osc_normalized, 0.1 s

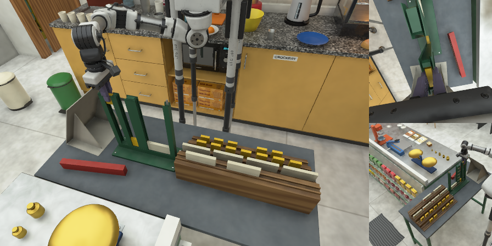R 708 -196 301, 0 0 -100, 100 0 0, 11. Base. Camera 1222 302 803, -65 -27 -71, -32 95 -6

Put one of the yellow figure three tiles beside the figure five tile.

[0.000, 0.000, -0.017, 0.000, 0.000, 0.000, 1.00, 0.000, 0.000, 0.000]
